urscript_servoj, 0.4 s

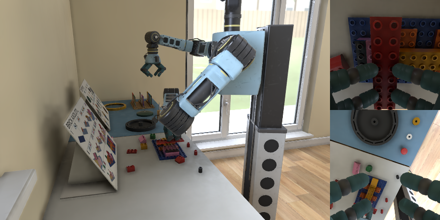R joints 84 75 -72 112 -87 102 -3, 424 -337 314, 0 0 -100, -76 -64 0, 33, tips 19 -25 109, 19 25 109, -19 25 110, -19 -24 109. L joints 42 14 -83 106 -136 96 15, 296 -26 60, 0 0 -100, 32 -95 -1, 14, tips 19 15 108, 19 -15 108, -19 -15 108, -19 15 109. Torso joints 713. Base. Camera 211 1041 511, 10 -96 -27, -99 -10 -1
servoj([1.4717, 1.3032, -1.2547, 1.9535, -1.5130, 1.7847, -0.0482]) # right
rq_move(180) # right
set_thumb([0.019, -0.025, 0.109]) # right
set_index([0.019, 0.025, 0.109]) # right
set_middle([-0.019, 0.025, 0.110]) # right
set_ring([-0.019, -0.024, 0.109]) # right
servoj([0.7368, 0.2507, -1.4524, 1.8485, -2.3745, 1.6719, 0.2583]) # left
rq_move(222) # left
set_thumb([0.019, 0.015, 0.108]) # left
set_index([0.019, -0.015, 0.108]) # left
set_middle([-0.019, -0.015, 0.108]) # left
set_ring([-0.019, 0.015, 0.109]) # left
set_torso([0.713])
set_base([0.000, 0.000, 0.0000])

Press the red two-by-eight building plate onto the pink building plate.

set_index([0.019, 0.025, 0.110]) # right
set_ring([-0.019, -0.025, 0.109]) # right
servoj([0.7229, 0.2482, -1.4813, 1.7995, -2.3991, 1.6128, 0.2433]) # left
rq_move(255) # left
set_thumb([0.019, 0.008, 0.103]) # left
set_index([0.019, -0.006, 0.102]) # left
set_middle([-0.019, -0.005, 0.102]) # left
set_ring([-0.019, 0.005, 0.103]) # left
set_base([0.000, 0.000, -0.0001])
